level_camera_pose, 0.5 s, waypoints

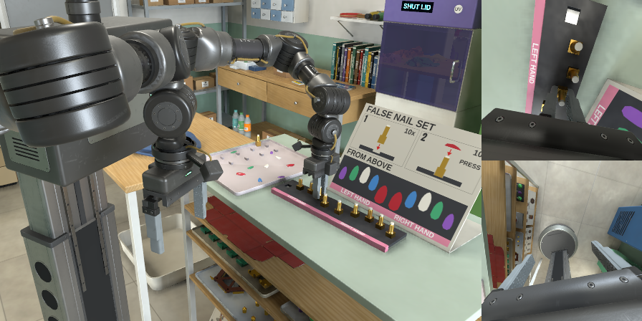R -106 392 612, 0 100 0, -49 0 -87, 110. L 233 605 1128, 0 100 0, 77 0 63, 17. Base. Camera 1489, 0 40 92, 100 1 0
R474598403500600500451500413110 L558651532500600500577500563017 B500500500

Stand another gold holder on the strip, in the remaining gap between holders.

L558652532500600500577500563028 B501500500
